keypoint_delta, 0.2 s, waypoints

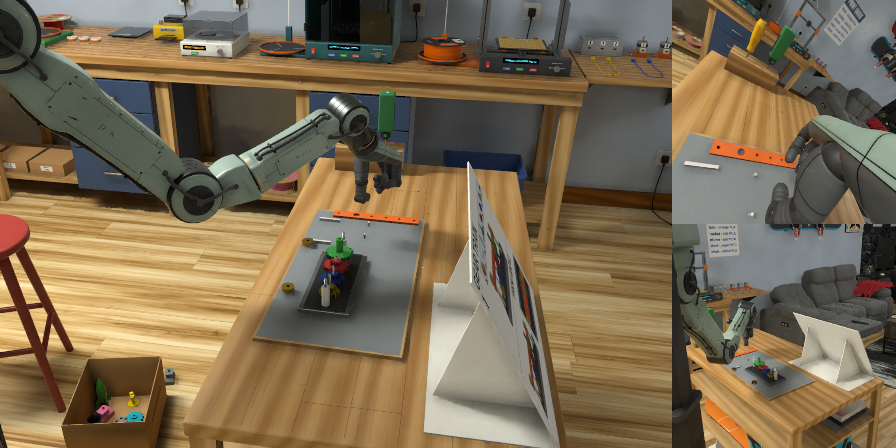R 94 645 1349, 3 100 -3, 61 0 80, 21, tips 22 28 129, 23 83 130, 8 52 89, -13 48 79. Base. Camera 740, 1 47 88, 100 -1 0

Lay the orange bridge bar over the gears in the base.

R511505517504501507490500506t500502500i500501500m500500501r500500501 B500500500
